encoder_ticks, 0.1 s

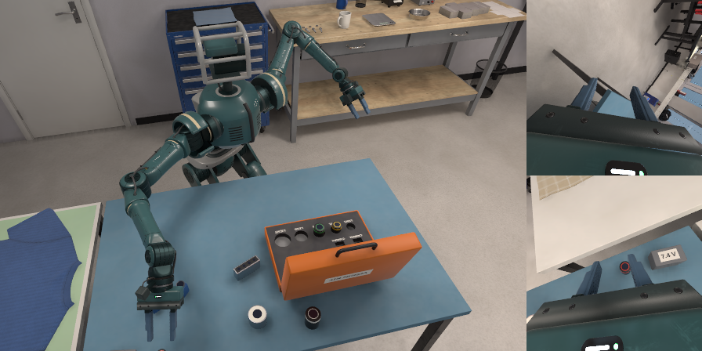R joints 101 73 -99 59 -115 53 39, 550 -718 928, 52 -51 -69, -70 -71 0, 48. L joints 34 132 -60 121 132 -17 -114, 356 524 918, 71 0 -71, 71 -1 71, 60. Torso joints 267. Base. Camera 1025 -789 1857, -52 51 -69, 71 70 -3
3192,2881,919,2721,743,2655,2490,48,2437,3545,1369,3422,3555,1860,752,60,267,0,0,2048

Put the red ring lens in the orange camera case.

3150,2867,916,2667,759,2599,2484,48,2438,3545,1368,3422,3555,1860,752,60,267,0,0,2048
